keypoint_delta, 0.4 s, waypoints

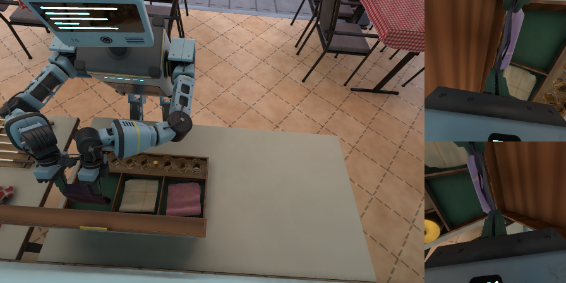R -481 802 256, 5 89 -45, -5 -44 -89, 3. L -362 803 252, -9 89 -44, 4 45 89, 3. Base. Camera 1022, 5 86 50, 100 -6 0

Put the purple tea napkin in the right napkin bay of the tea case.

R472525476499499498500503506 L471524474499504506499500498 B500500500
